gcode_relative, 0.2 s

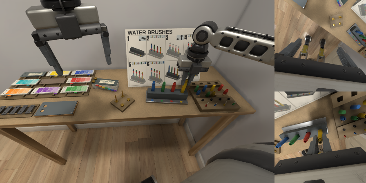R 384 -397 114, 0 -1 -100, -47 -88 0, 15. L 403 -15 292, 0 0 -100, 0 -100 0, 110. Camera 114 -33 448, 65 -29 -71, -41 -91 0

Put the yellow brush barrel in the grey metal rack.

T1 G91 G1 X0.1 Y0.1 Z-4.2 A0.0 B0.0 C0.0 S0.0
